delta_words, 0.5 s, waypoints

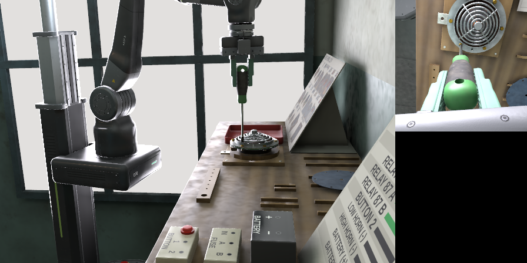R 115 149 1190, 0 100 0, 100 0 6, 31. Base. Camera 378, -1 23 97, 100 4 0

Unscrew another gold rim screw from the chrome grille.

R left 1 up 3 cw 62 close 10 B500500500
